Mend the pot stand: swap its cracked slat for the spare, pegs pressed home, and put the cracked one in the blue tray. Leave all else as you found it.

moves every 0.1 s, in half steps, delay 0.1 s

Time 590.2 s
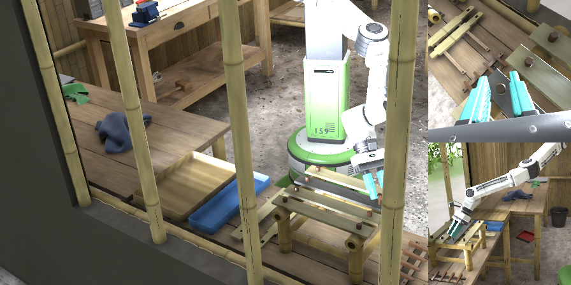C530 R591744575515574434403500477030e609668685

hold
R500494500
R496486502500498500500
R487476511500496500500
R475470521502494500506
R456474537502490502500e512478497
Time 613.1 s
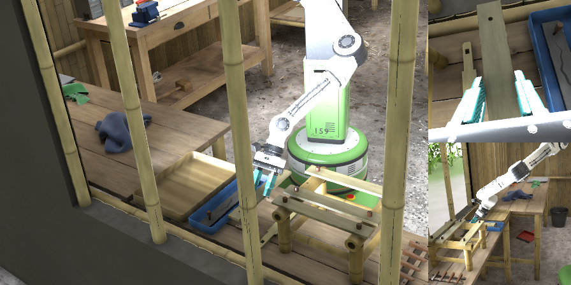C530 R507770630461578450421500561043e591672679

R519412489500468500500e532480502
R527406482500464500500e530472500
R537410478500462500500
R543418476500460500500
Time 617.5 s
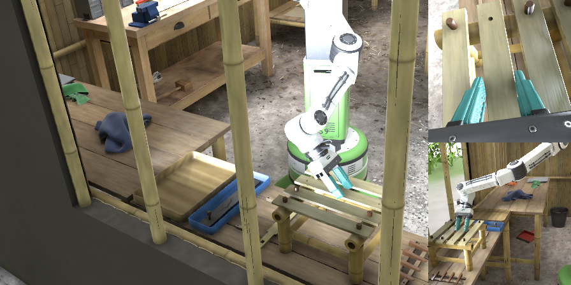C530 R570752594549577460437500423043e587671678

hold
R500498502
hold
hold
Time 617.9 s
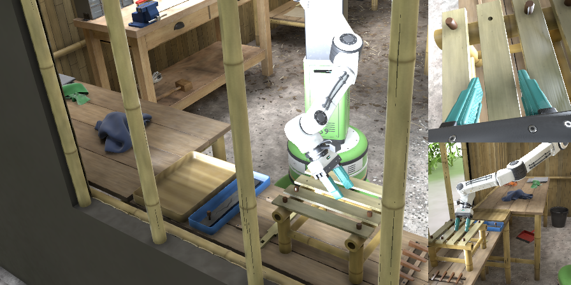C530 R570752594549577460437500423053e587671678

hold
R498492500
R498484500
R494472506500502500500
R489462515500506500493
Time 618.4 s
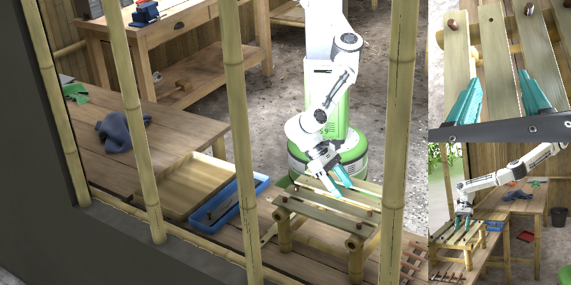C530 R570750594549577460437500423053e588671678

R474458532502514502500
R459462548502520502500
R444470565500526500500e545482509
R434480576500532500500e537484508
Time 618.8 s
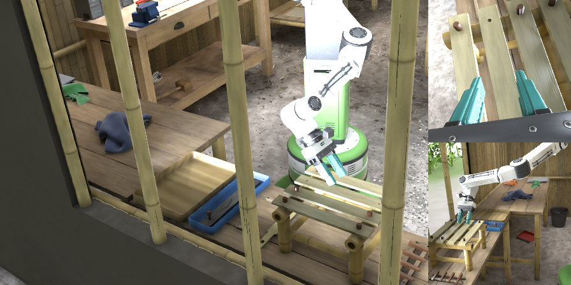C530 R564742600544578456430500429046e596667679

R429494582502534500500
R425504582504536500500
R425514582504536502500
R426520580502536502500
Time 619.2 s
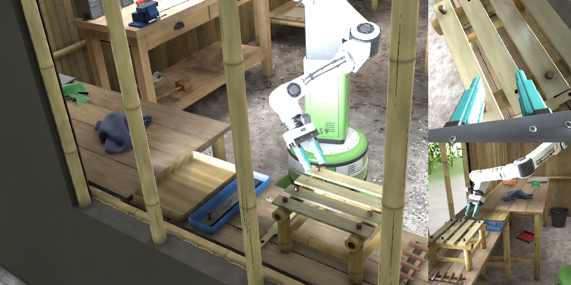C530 R550740617532578447414500449046e603666681

R428528580502536500500
R428536580502534500500
R430542580502534500500
R432544580502534502500
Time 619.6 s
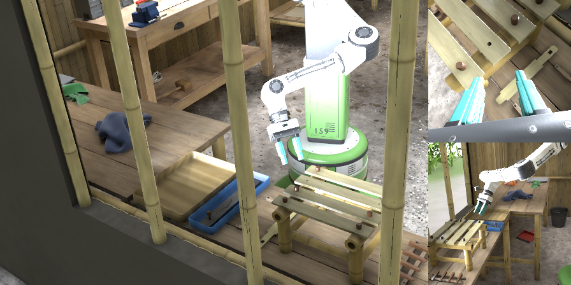C530 R534746635517579441404500473046e602669682

R436546578502534502500
R438550580502532500500
R438552580502532500500
R440554580502532500500
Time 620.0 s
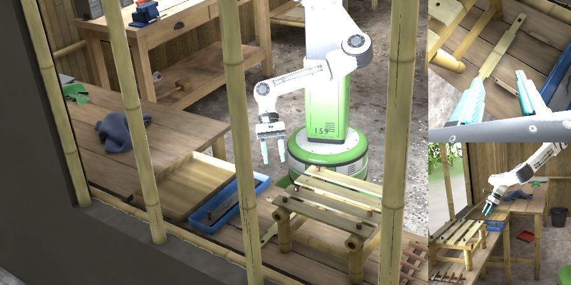C530 R521756652502580440400500497046e596675682

R442554579502532500500
R442554579502530500500
R448550571502526500500
R455544561500524500500
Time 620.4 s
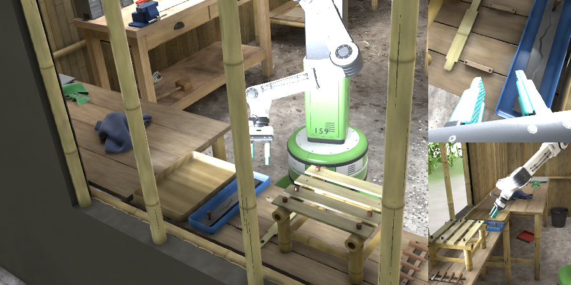C530 R508767669488581442402500521046e588682683

R468530544500518502500
R482518527500510500500
R491508513
hold
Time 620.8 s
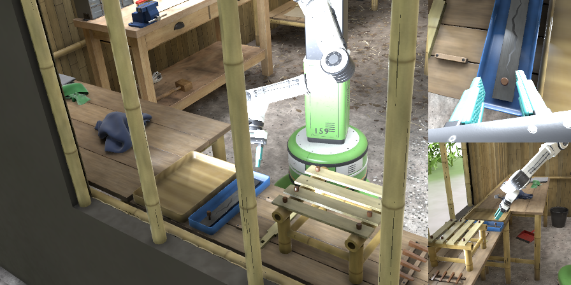C530 R501775678480581444406500533046e581687685

hold
hold
hold
R498506492500500500485
R495516486
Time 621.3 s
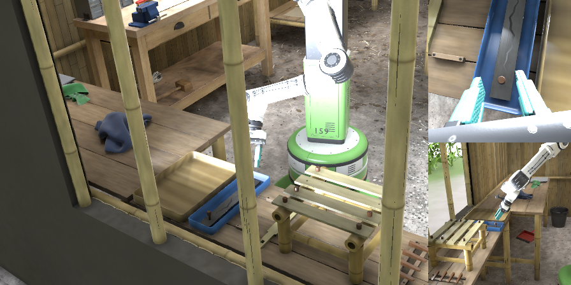C530 R500775679480581444406500534046e581687685

R491528482500500498500
R491534482
R493534488
R500530496
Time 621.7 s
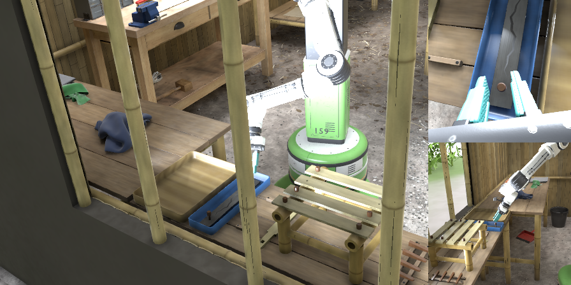C530 R499780676481581444406501534031e578689686

R500520500
R500512500
R500506500
R500502502
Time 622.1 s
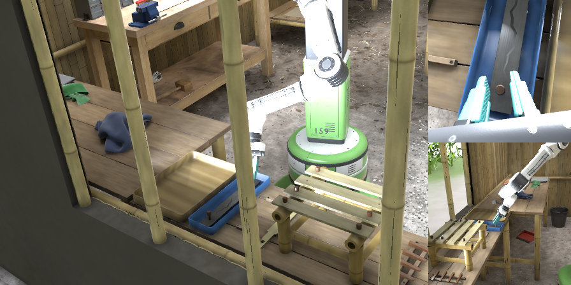C530 R499785675481581444406501533031e577691687

hold
R500498502500500500469
hold
R500500500
hold
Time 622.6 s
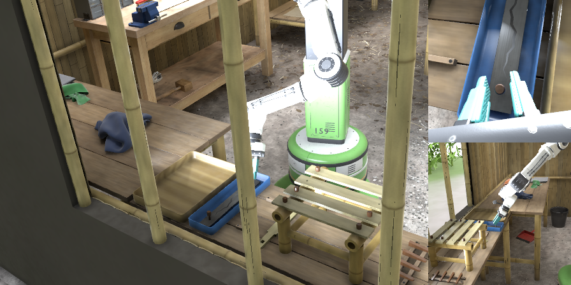C530 R499786675481581444406501534028e577692687

hold
hold
hold
hold
R500496500
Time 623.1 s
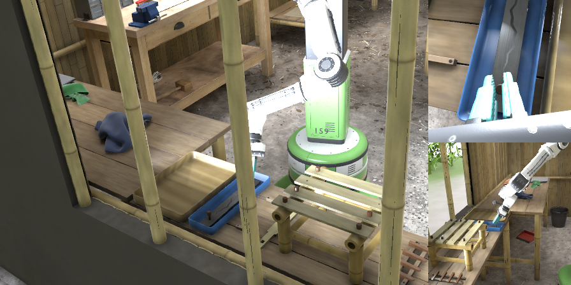C530 R499786675481581444406501533014e577692687

R500490500
R500478500
R500466500
R500452500
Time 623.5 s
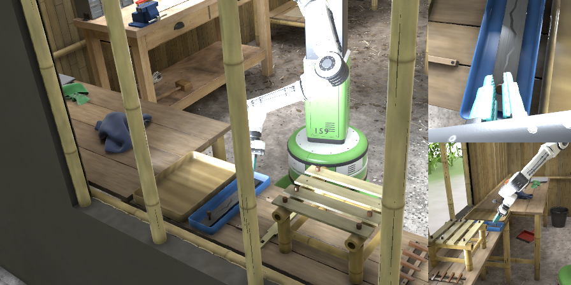C530 R499782675481581444406501534014e577690686

R500444498
R502454498
R502470500
R500484500
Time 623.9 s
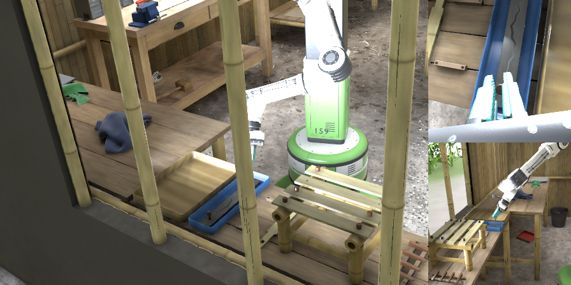C530 R499773675481581444406501534014e579685683

hold
hold
hold
R506494492500496500500
R515484479500490500500
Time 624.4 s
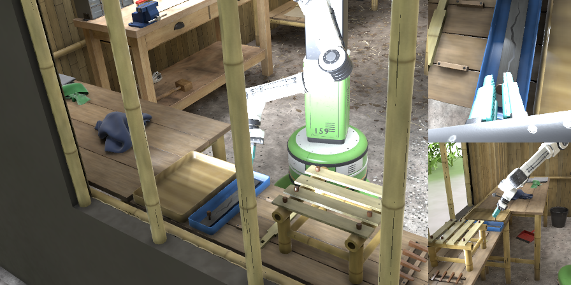C530 R499771675481581444406501533014e580684683

R530470458500480500500
R545458439500470500500
R554448427500464500500
R558444421500462500500
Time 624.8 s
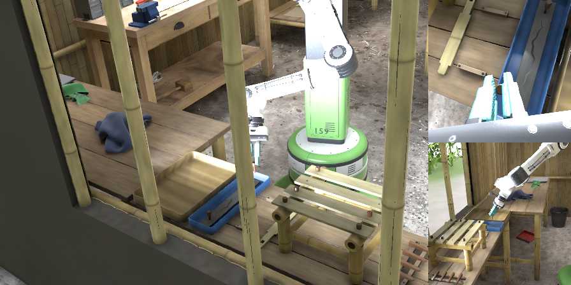C530 R506764664491581442401501517014e584681682

R558444421500462500500
R558444421500460500500
R558444421498460500500
R558442421498460500500
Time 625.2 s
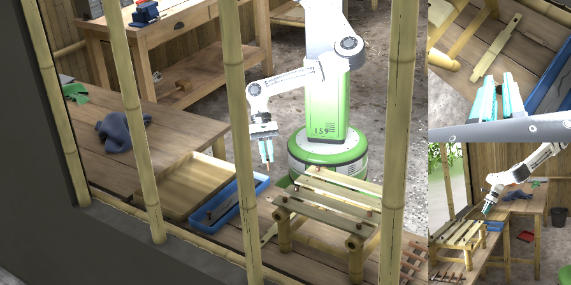C530 R518752647508581442401501488014e591675680

R558442423498460500500
R558444423500462500500
R554448427500464500500
R548452435498468500500
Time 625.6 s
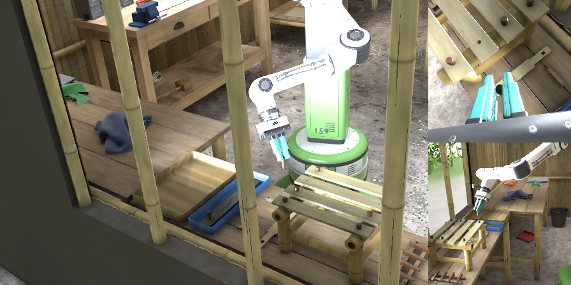C530 R531740630524581446408500460014e594669679

R533464454498476500500
R520478471498484500500
R509488487
hold
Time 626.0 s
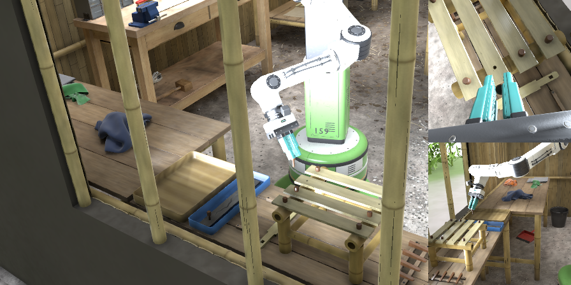C530 R537734621532580450416499446014e594666678

hold
hold
R510504491
R519508481
R532514470
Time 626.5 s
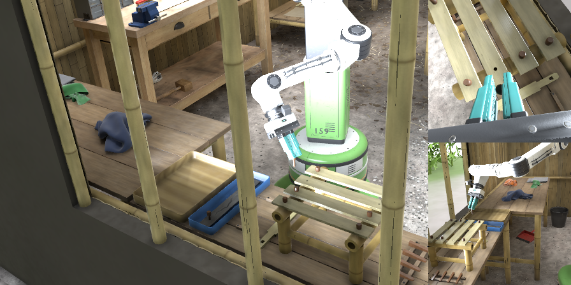C530 R538734621532580450416499446014e595665678

R540518464
R534522468500500500500
R519524481
R508522494
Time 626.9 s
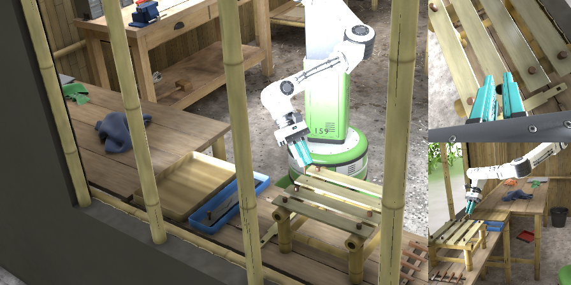C530 R545737614532580450416500445014e597666679

R504516498
R500516500
R500518500
R500520502
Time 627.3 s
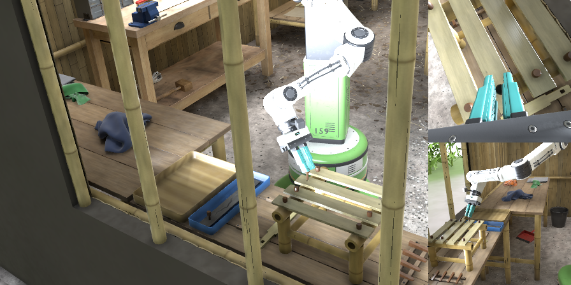C530 R546742613532580450416500446014e597669680

R500518502
R498512500
hold
hold
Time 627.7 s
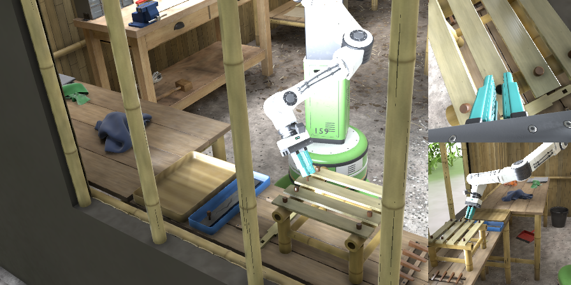C530 R546745613532580450416500446014e596670680

hold
R500506500
R500514500
R500518500
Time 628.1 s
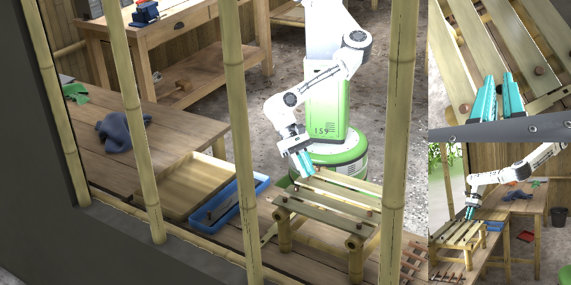C530 R546746613532580450416500446014e596671680

R498522500
R498524500
R498520500
R500514500
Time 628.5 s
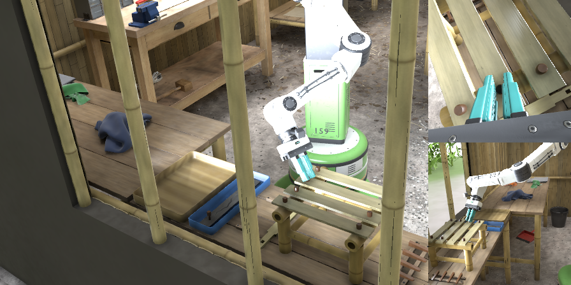C530 R546749613533580450416500445014e595673680

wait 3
R498508502
R498504502
R498500502
R498498500
R498496500
hold
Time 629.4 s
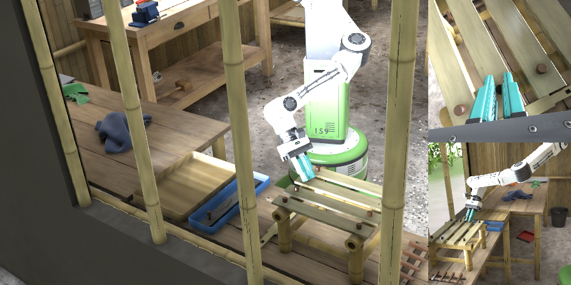C530 R546749613533580450416500446014e595673680

hold
R498500502500500500516
R498502502
hold
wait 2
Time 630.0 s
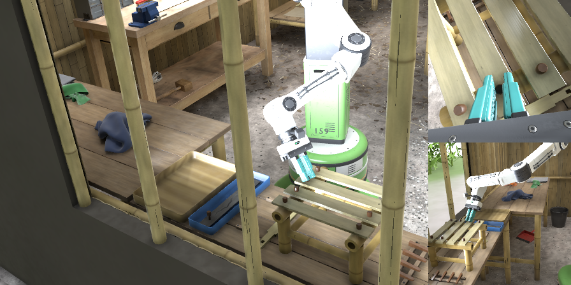C530 R546750613533580450416500446020e595673680

R502500500
hold
hold
hold
R500494500
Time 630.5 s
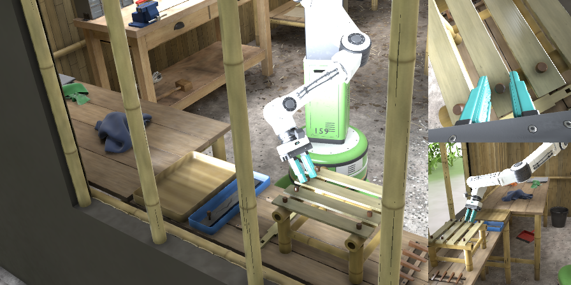C530 R546750613533580450416500446030e595673680

R496484500500502500500
R480472503500506500500
R462468508500512500516
R435472512498522500500
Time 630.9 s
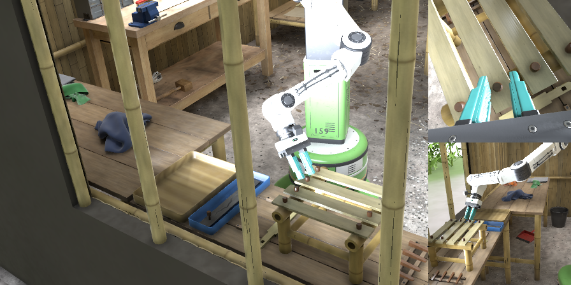C530 R543746613531580449414500448030e595671680

R413482517496530498500
R395502522496534498500
R391520524498536500500
R391536524498538500500e444512493
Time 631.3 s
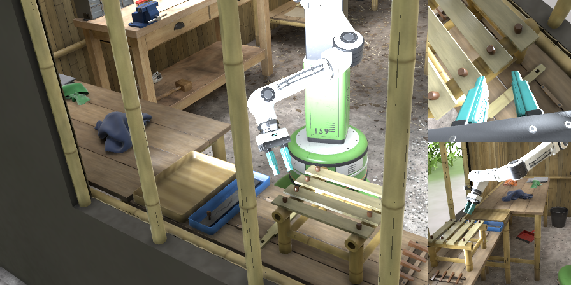C530 R524744617519579442405500468040e589670678

R393544524496538500500
R395548524496536500500
R397552526496536500500
R395552526496538500500
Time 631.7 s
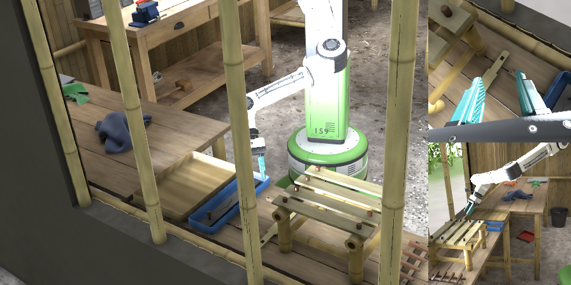C530 R501754622503578437400500495046e576674677

R395554528496538500500
R397554528496538502500
R399554526496536502500
R409548523496532502500
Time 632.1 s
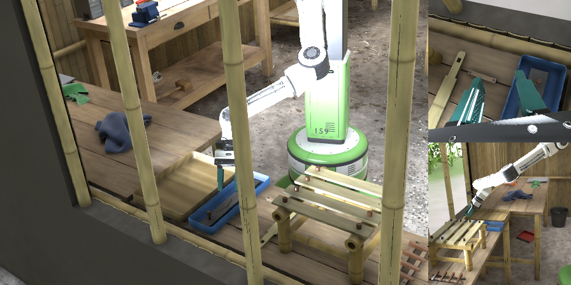C530 R479766628485576436403500523046e561680679

R423542522498528502500
R447530515498520500500
R466518508498512500500
R484508503
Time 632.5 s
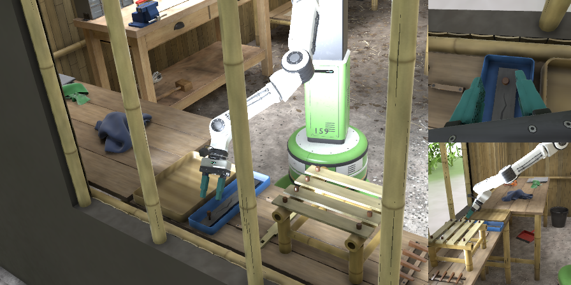C530 R464774632474575439408500540046e549684684

hold
hold
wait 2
R498508492502500500485
R495518486
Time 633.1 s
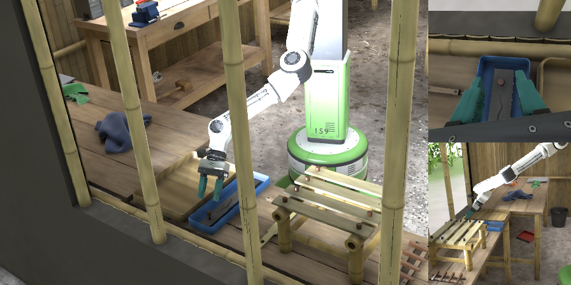C530 R463774633473574439409500541046e547684684

R491528482
R493534480502500502500
R495534488
R500530496
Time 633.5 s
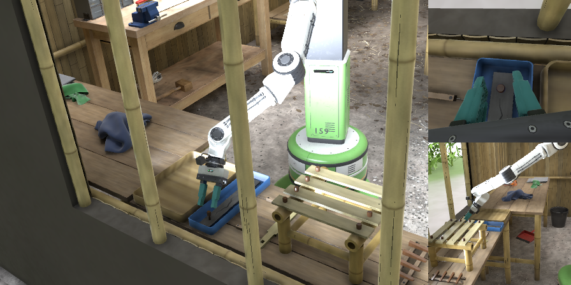C530 R462780629473575440409499541034e541686687

R498520500
R500514500
hold
hold
